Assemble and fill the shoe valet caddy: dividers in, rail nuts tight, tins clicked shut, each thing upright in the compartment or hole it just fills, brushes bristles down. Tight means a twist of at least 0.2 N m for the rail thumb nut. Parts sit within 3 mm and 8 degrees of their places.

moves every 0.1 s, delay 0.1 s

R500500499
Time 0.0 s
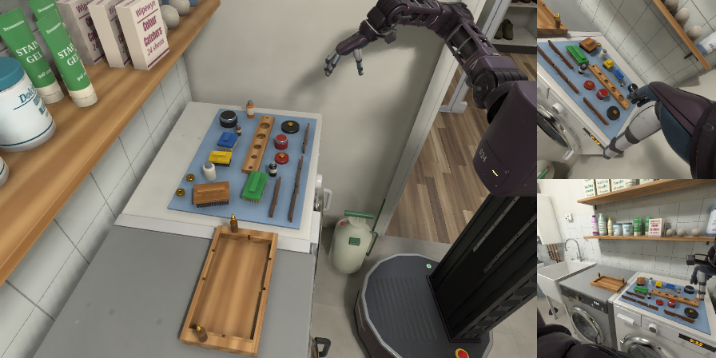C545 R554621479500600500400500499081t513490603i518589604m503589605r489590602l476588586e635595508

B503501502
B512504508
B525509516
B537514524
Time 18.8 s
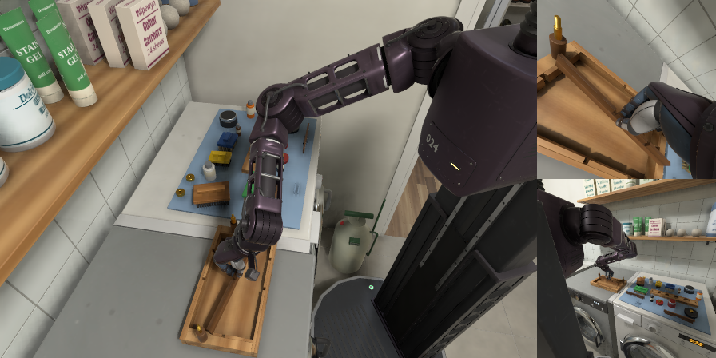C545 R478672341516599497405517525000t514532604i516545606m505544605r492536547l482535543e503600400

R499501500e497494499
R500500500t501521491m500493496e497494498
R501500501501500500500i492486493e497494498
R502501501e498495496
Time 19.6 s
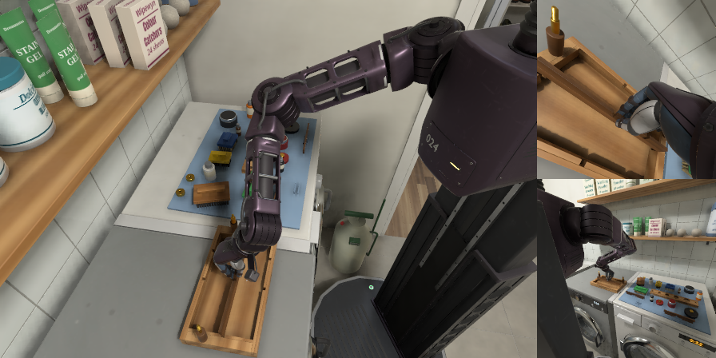C545 R478673342516599499404516524001t514531605i521543605m506545605r492536547l482535543e501595397

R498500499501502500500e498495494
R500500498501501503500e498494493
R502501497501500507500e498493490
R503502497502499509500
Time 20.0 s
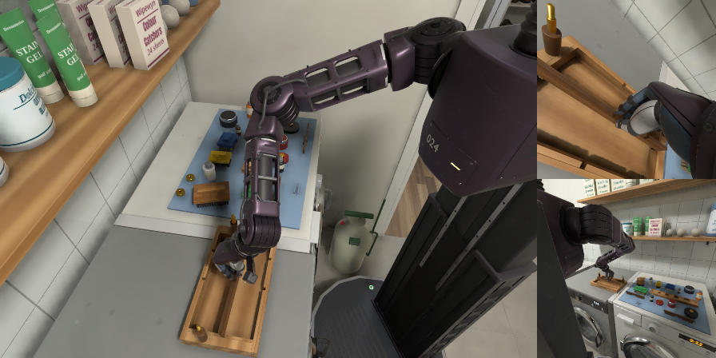C545 R477674342515599500405515526001t514530605i523542605m506544604r492536547l482535543e500593395

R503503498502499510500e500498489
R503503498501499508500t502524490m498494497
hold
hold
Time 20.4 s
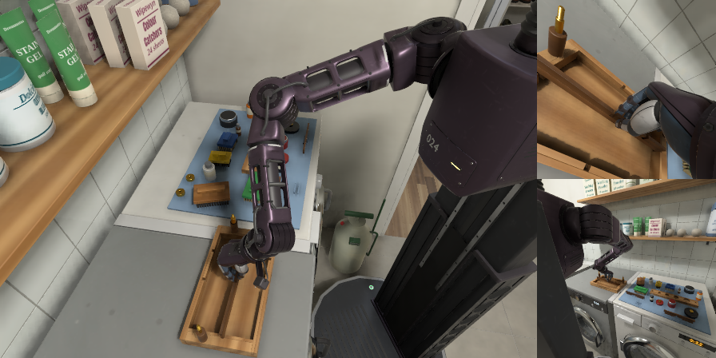C545 R478674342503600502403502525001t514530605i523542605m506544604r492536547l482535543e500592391

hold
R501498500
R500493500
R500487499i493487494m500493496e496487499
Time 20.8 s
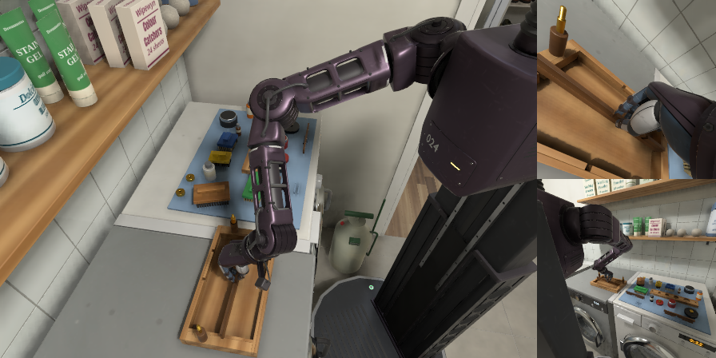C545 R478675342502600502403502525001t514530605i523542605m504544605r492536547l482535543e500592391

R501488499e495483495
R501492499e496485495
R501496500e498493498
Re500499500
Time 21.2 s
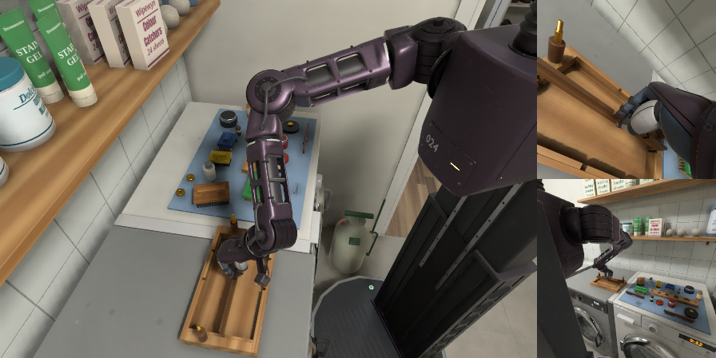C545 R478671342502600502403502525001t513531604i521543606m505545605r492536547l482535543e499587390

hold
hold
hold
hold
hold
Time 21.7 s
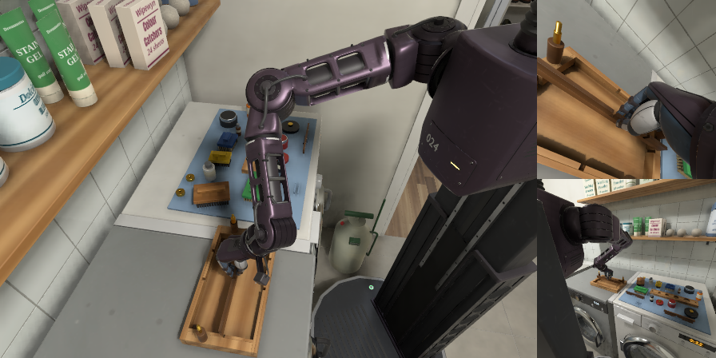C545 R478670342502600502403502525001t513531604i521543606m505545605r492536547l482535543e499586390

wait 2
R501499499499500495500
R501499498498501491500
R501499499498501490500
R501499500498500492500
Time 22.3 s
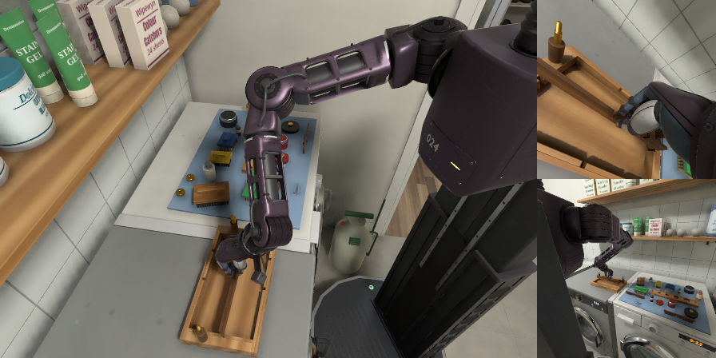C545 R478670342509600501404508525001t513531604i521543606m505545605r492536547l482535543e498586391

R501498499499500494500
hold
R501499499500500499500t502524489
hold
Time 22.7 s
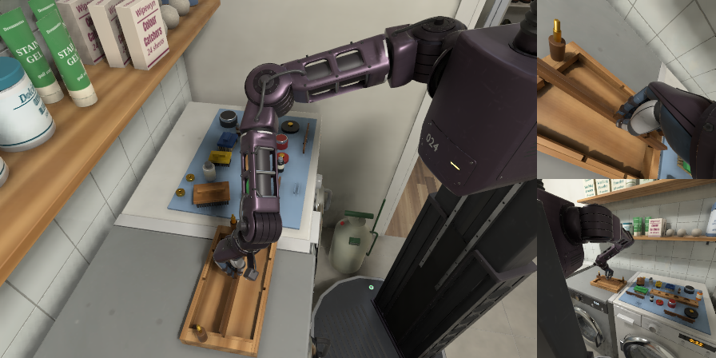C545 R478670342518598499405517525001t513531604i521543606m505545605r492536547l482535543e498585392

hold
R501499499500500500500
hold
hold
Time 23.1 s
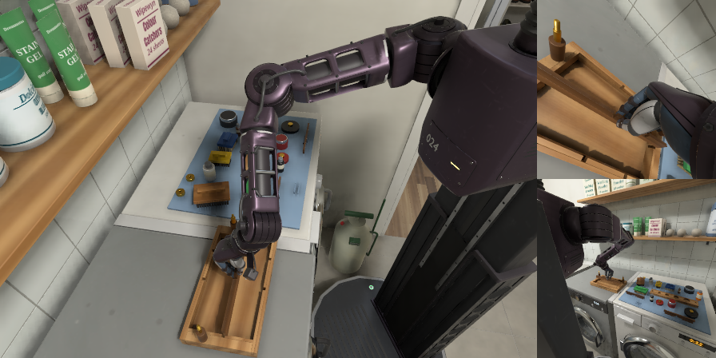C545 R478670342518598499405518525001t512531604i521543606m505546605r492536547l482535543e498585393

R501502500501502500500
R501504500501503501500
R501505499501503501500
R502504499
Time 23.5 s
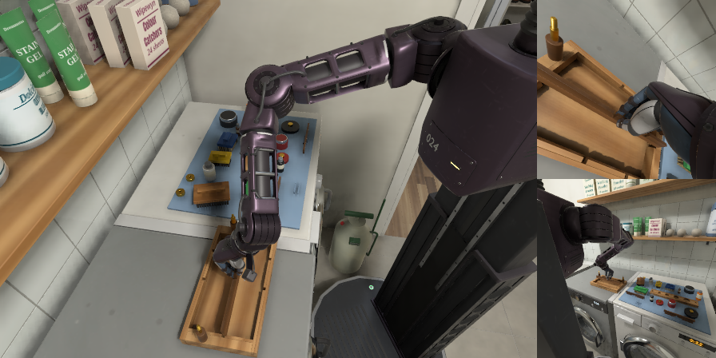C545 R478670342518598499405517527001t512531604i521543606m505546605r492536547l482535543e498586392

R501502499500500500500
R501501499500498500500
R500500500
R500500501500499500500
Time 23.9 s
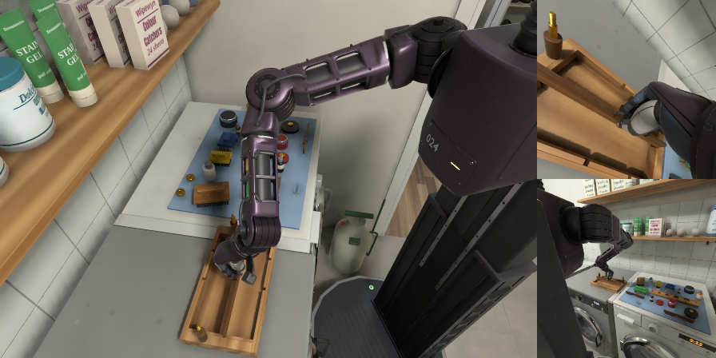C545 R478672342517598500405517528001t512531604i521543606m505546605r492536547l482535543e499587391

R500500502
R501501502501500500500
R502502501502500500500
R502502499502501500500
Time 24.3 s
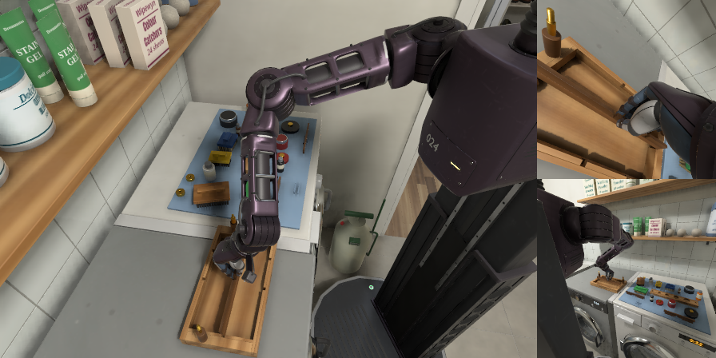C545 R478672342518598500405517527001t512531604i521543606m505546605r492536547l482535543e499587392

R501501499502501500500
R501500500501501500500
R500500500500501500500
R500501499500501501500
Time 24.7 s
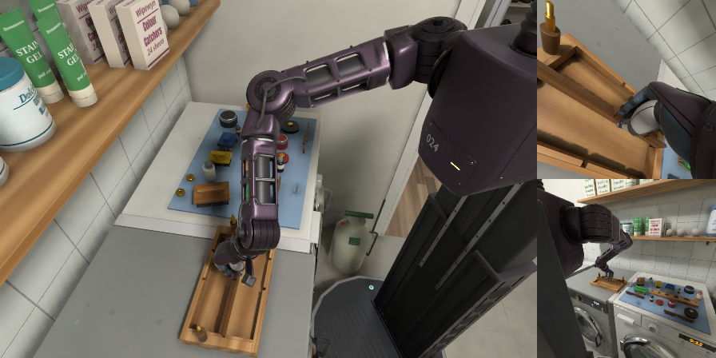C545 R478673342518598502406516529001t513531604i521543606m505546605r492536547l482535543e499588390

R502501498501501504500
R504501497502500508500e501500491
R505501497502499510500
R505501497502499510500
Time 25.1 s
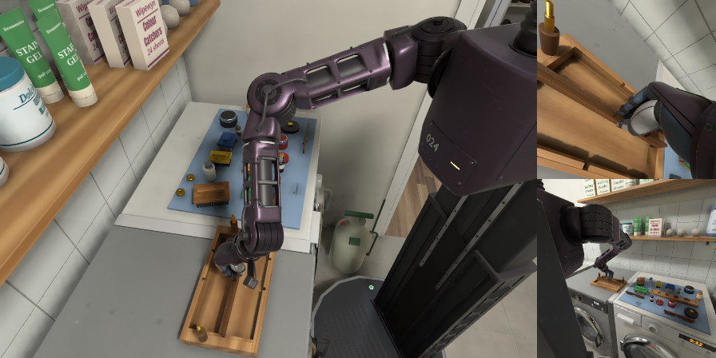C545 R478674342514599503406513530001t512531604i521543606m505546605r492536547l482535543e499588389

hold
hold
hold
R502505499501500505500
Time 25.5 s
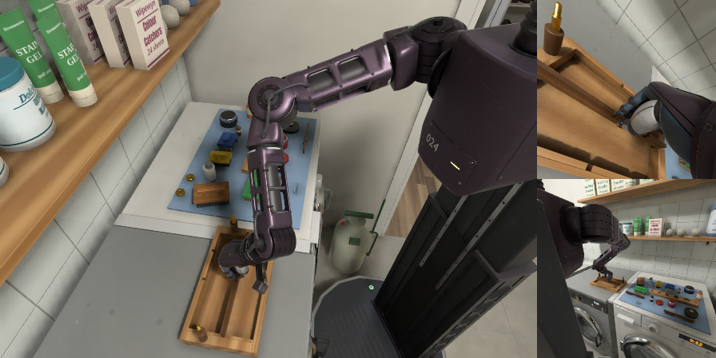C545 R478674342504600505404502529001t512531604i521543606m505546605r492536547l482535543e500589387

R503511498501500509500
R503513498501500509500
R502510498501500506500t505523489
R501506498
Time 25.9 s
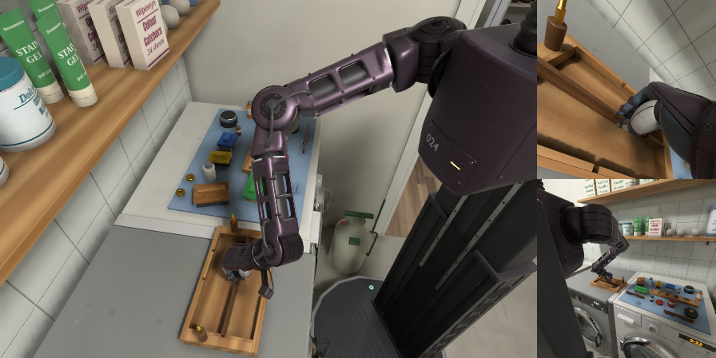C545 R479677342496600506405495530000t512531604i521543606m505546605r492536547l482535543e501593384

R500503499500500502500
hold
hold
R500501499t504518493i496490495m500494497
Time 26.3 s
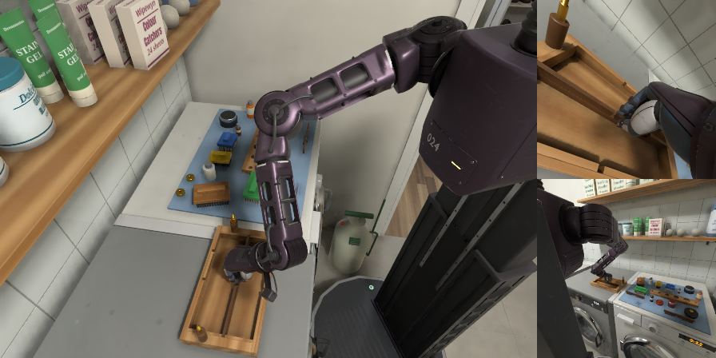C545 R479679342491599506405490530000t512531604i521543606m505546605r492536547l482535543e502594383

Rt501506498i499496499m500498499
R500500499t500499500i501501500m500501500
R500498500t500497500i501503500m500503500
R501487501501499499500t501495500i500505500m500505500
R503477506500498499500t501491500i500514500m500508500r500500501l500499501e491479509
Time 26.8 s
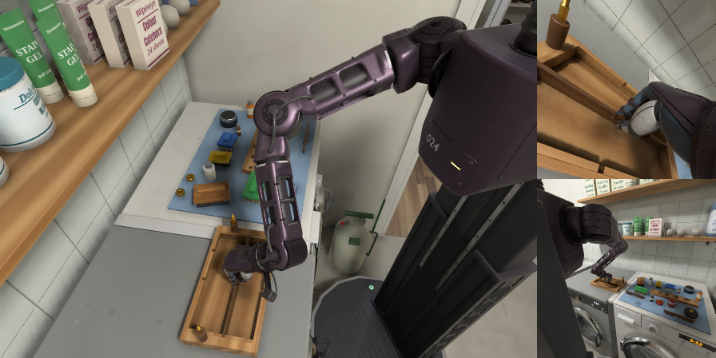C545 R479679341492599506405490529005t511529604i520544606m505547605r492536547l482535543e502594384

R509477522500493499500i501516498r500498505l500498505e489476525
R515485539500488499500t501498500i500512499r500499504l500499503e490478541
R518493549499487498500i500503499e494482550
R520496553499487498500t500502500i499498500r500500502l500500501e499485553
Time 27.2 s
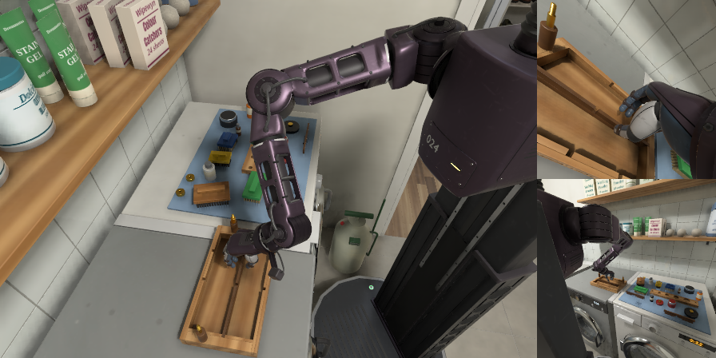C545 R482671350492600506402491520023t512521604i521558605m505555605r492534551l482533546e498586393

R520497554499489498500e506492560
R520497553499492497500e515500569
R520498554499495497500r500500503l501500503e526507575
R520499555499498498500e535508573
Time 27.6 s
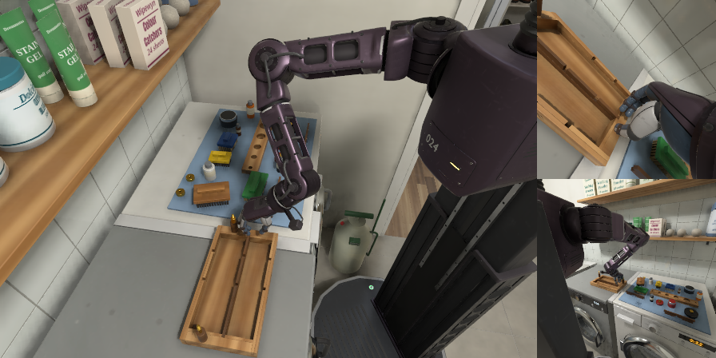C545 R490669372495600503400495505020t512523604i520556605m505555605r492534553l482533547e501582418

R520499555499502498500l500500501e543507569
R519498554499506498500l500500501e548504562
R517497551499509498500e548500552
R515498547499510499500e543495541
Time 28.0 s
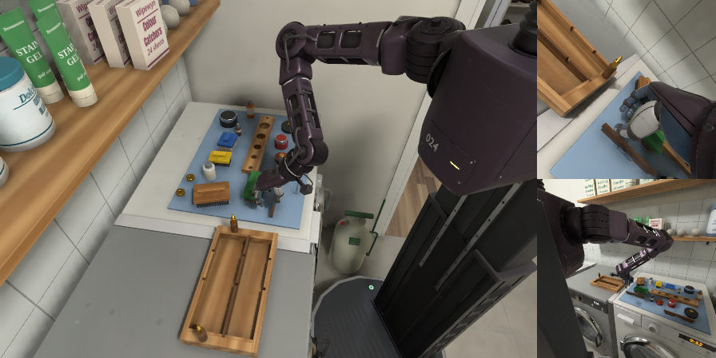C545 R498669395498600501400498506020t512523604i520556605m505555605r492534555l482533550e517585447

R512502535499508499500
R508506522500505499500
R503508510
R501507502500501500500
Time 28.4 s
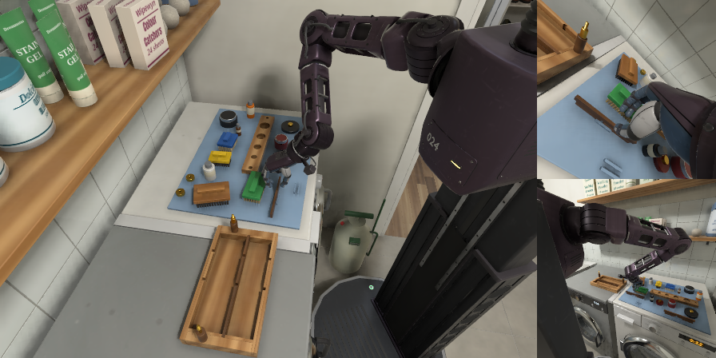C545 R503669410500600500402500517020t512523604i520556605m505555605r492534556l482533550e530583458

R500504499
hold
hold
hold
hold
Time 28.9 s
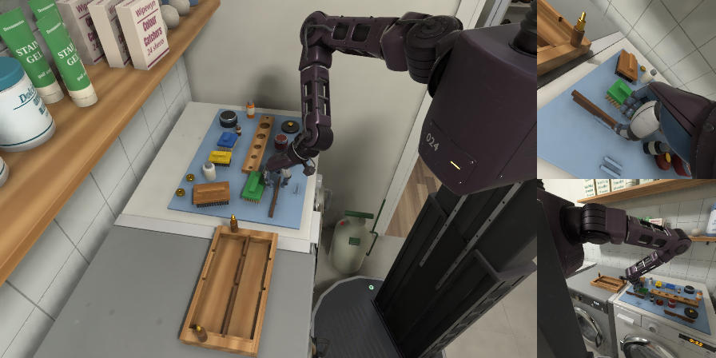C545 R503671411500600500402500518020t512523604i520556605m505555605r492534556l482533550e530584458

hold
R499500498
hold
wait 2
R501508500
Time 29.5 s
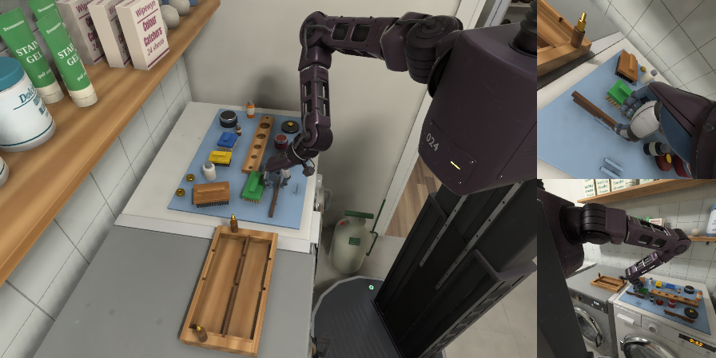C545 R503671411500600500402500518020t512523604i520556605m505555605r492534556l482533550e530584458

R501515500
R501516499501500500500
R500512498
R500508499
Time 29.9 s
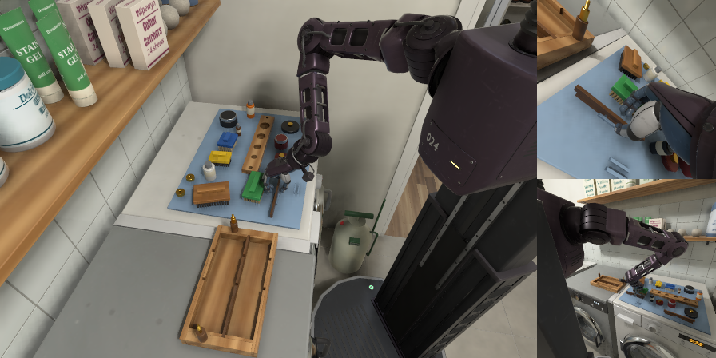C545 R503677411500600501402500518020t512523604i520556605m505555605r492534556l482533550e529587456

R500504499
hold
R501500499
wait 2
Rt500504500i500496500m500495500
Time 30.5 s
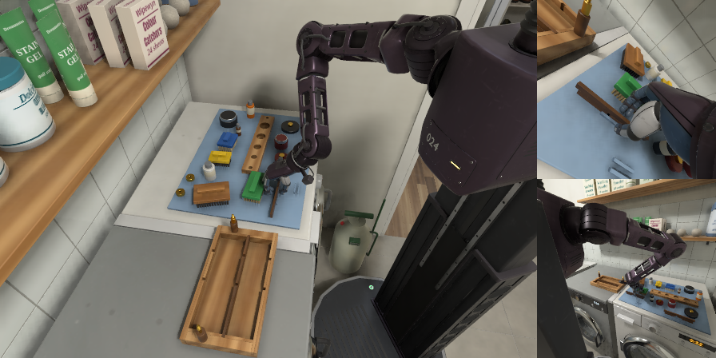C545 R503679411500600501402500518020t512523604i520556605m505555605r492534556l482533550e528588455

hold
Rt500504500i500496500m500495500
Rt500504500i500495500m500495500
Rm500495500
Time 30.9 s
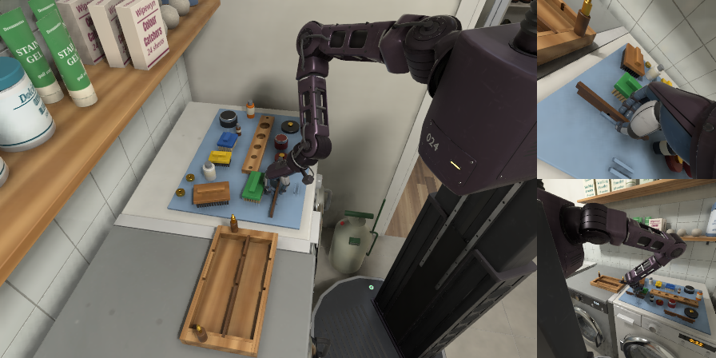C545 R503679411500600501402500518011t513527604i520552605m505550605r492534556l482533550e528588455

Rt500504500i500495500m500495500
Rt500504500i500495500m500495500
Rt500499500i500495500m500499500
Rt500501500m500499499
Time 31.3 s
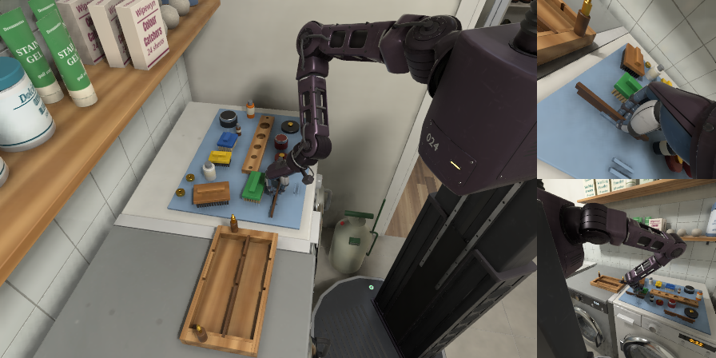C545 R503678411500600501402500518004t513529605i520546606m505546606r492534556l482533550e528588455

Rt501510497i499497498m500495497r500500499l500500499
Rt502518493i498494497m499492496r500500497l500500498
Rt503522491i498492496m499490495
Ri498491496l501500498
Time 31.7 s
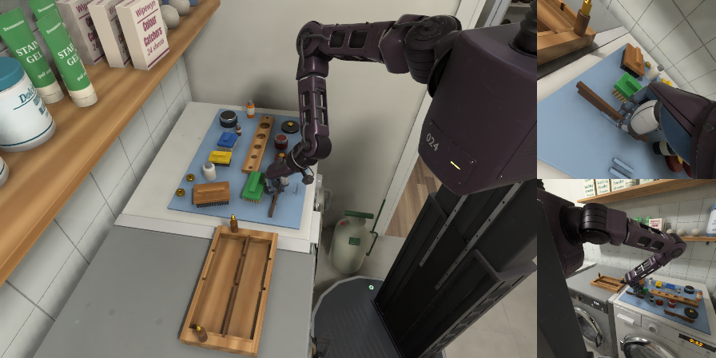C545 R503679411500600501402500518002t513531604i519545605m505545605r492534554l482533549e528588455

Rt502519492i498490496r500500498l501501498
Rr500500498
Rr500500498l500500498
hold
R500498499r500500498l500500498
R500488498500499500500
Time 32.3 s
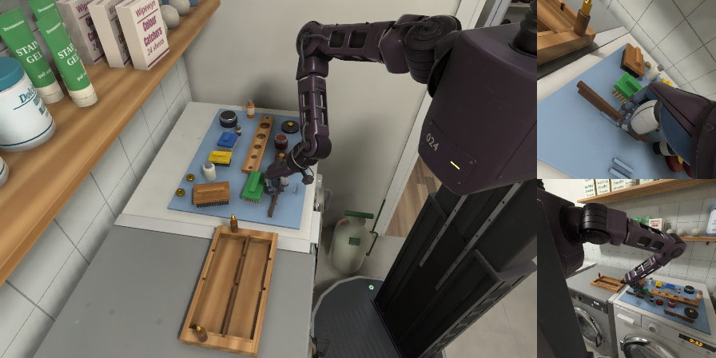C545 R503679411500600501402500518001t513532604i519545605m505545605r492534550l482533546e528588455

R500477495500497499500
R499478484500492499500r499501498l500501498
R499485473500486498500e491493496
R498492466500482497500
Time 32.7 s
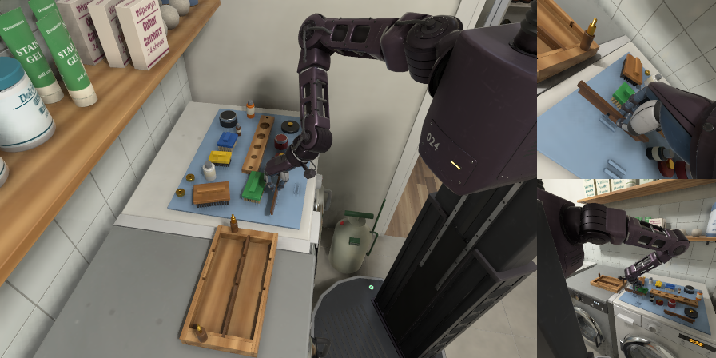C545 R502671407501600500401501511001t513532604i519545605m505545605r492535548l482534544e529585457

R496494465500480497500
R496496465500480497500
R496497465500480497500r500501499
R495497465500480497500
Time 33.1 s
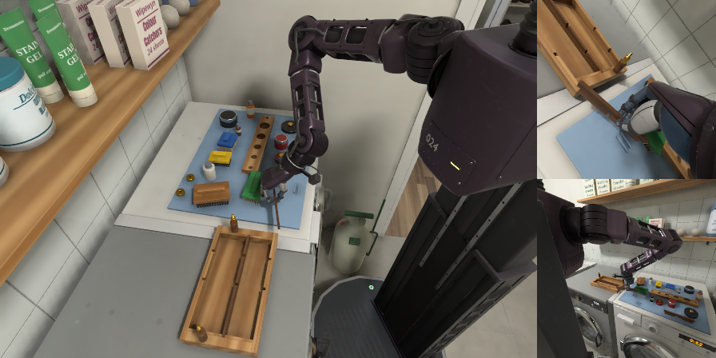C545 R501669393505600502402505482001t513532604i519545605m505545605r491535548l482535543e523585452

R494497464501480496500
R493497464501480497500
R491496465501480497500
R491496467500480497500
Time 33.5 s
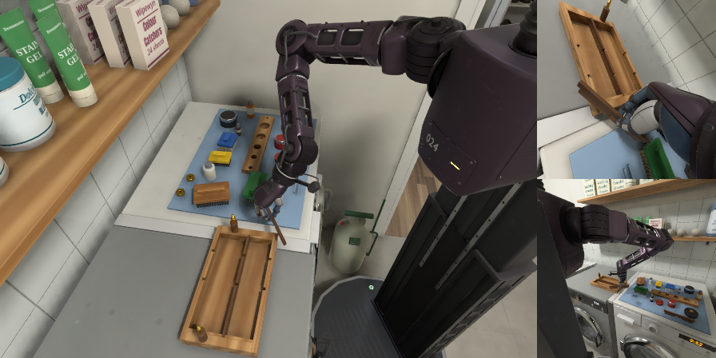C545 R498668379509599505411510455001t513532604i519545605m505545605r491536547l482535543e515584444

R490496468500480497500
R489496468501480497500
R487496467502480497500e482491470
R486497468502480497500e485494471
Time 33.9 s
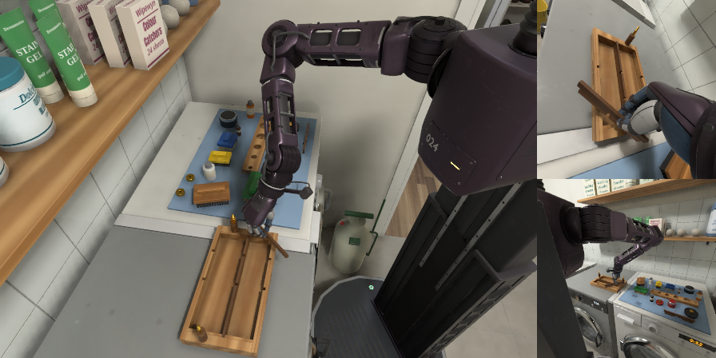C545 R494667368511599508426514434001t513532604i519545605m505545605r491536547l482535543e507580433

R485498469502480498500e487496471
R482498470502480498500e487494467
R479498470502480498500e488495464
R478497471502480498500e491496467
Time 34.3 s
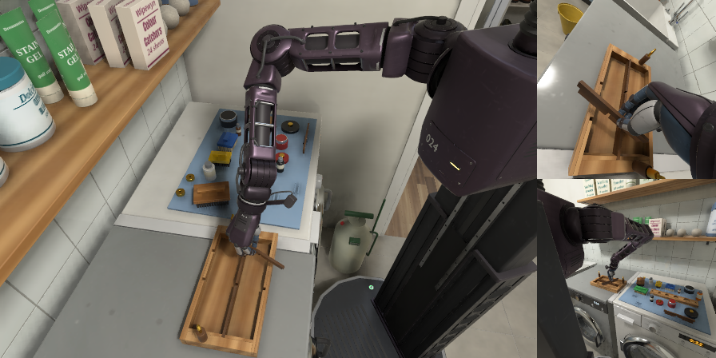C545 R486666354512598516451519415001t513532604i519545605m505545605r491536547l482535543e500578420

R479497472502480498500t501519492e495505471
R480498474502481498500
R482501476502482498500
R487507481501486499500
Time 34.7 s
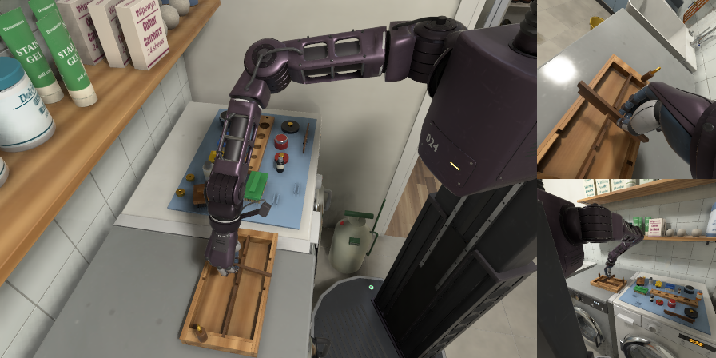C545 R476665343510597521477523406001t513532604i519545605m505545605r491536547l482535543e498579407

R492512487500491499500
R497511494500495500500
R500507497
R501503499
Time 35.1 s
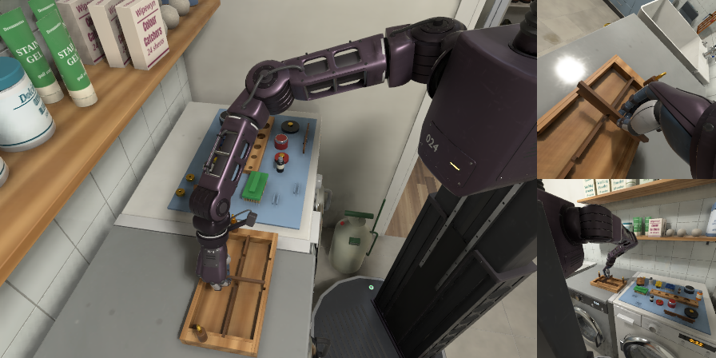C545 R472669338509597523488524404001t513532604i519545605m505545605r491536547l482535543e498587399

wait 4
R501499499
hold
R502499499
hold
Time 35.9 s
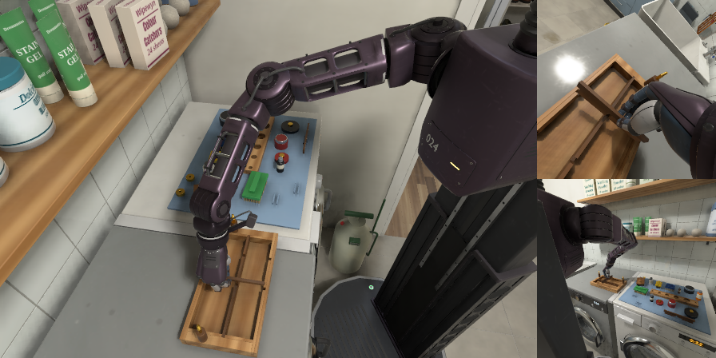C545 R472670338509597523488524404001t513532604i519545605m505545605r491536547l482535543e499587398

hold
hold
R502500500498500500500
R502501501495500500500
R502501501495499500500
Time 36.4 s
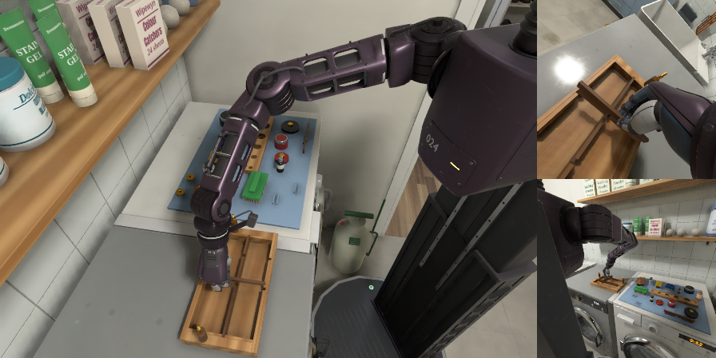C545 R473670338509597521488522403001t513532604i519545605m505545605r491536547l482535543e499588399

R502500501496499500500
R502501499
R501504499
hold
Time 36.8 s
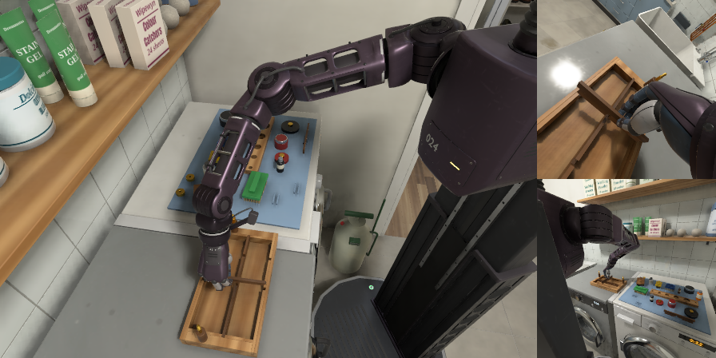C545 R473671338508598517489517402001t513532604i519545605m505545605r491536547l482535543e499589401

R500501500
R499499500
R499499500
R500501500
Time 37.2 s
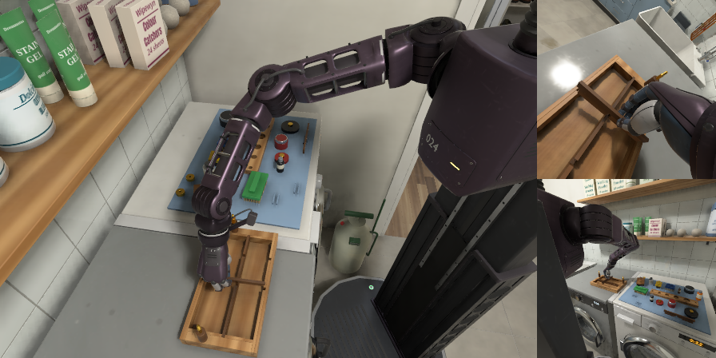C545 R472672339509598517489517402001t513532604i519545605m505545605r491536547l482535543e500590401

R502503500
R502504499500500502500
R503503499500500504500
R503501498501500505500t500518492i498490495
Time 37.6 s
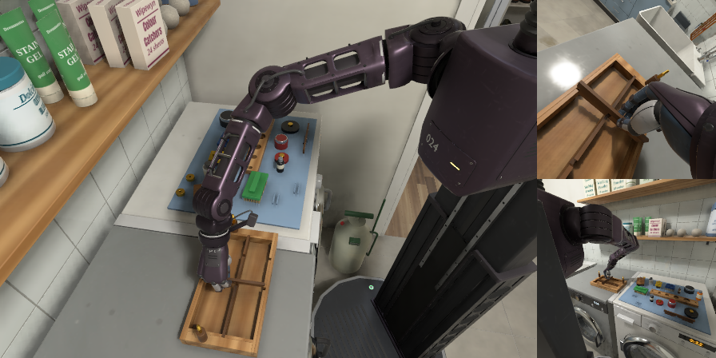C545 R472673339507598517489517402001t513532604i519545605m505545605r491536547l482535543e500591401

R503501499501500504500
hold
R502500499500500501500
hold
